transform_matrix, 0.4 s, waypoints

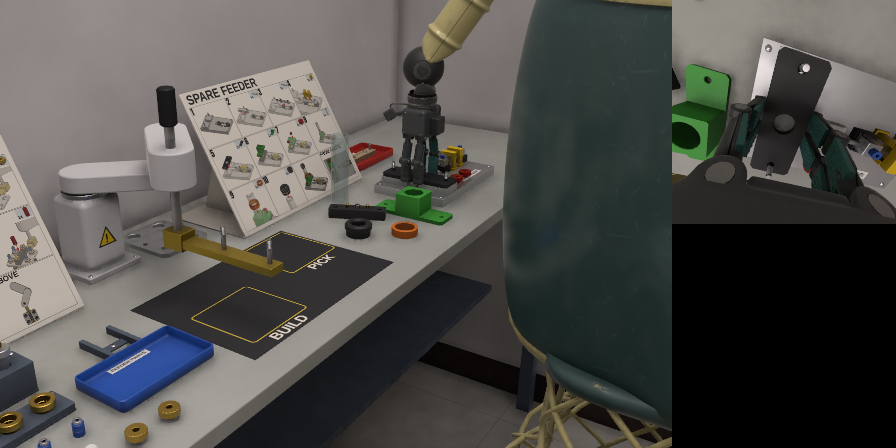R 586 -495 902, 0 0 -100, -3 -100 0, 56. Base. Camera -132 960 1449, 50 -78 -38, -84 -54 0
matrix: 1.000 -0.027 -0.003 0.586 -0.027 -1.000 0.003 -0.495 -0.003 -0.003 -1.000 0.902; gripper: 0.056
base: 0.000 0.000 0.000

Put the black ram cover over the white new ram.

matrix: 0.999 -0.035 -0.003 0.586 -0.035 -0.999 0.004 -0.495 -0.003 -0.004 -1.000 0.899; gripper: 0.070
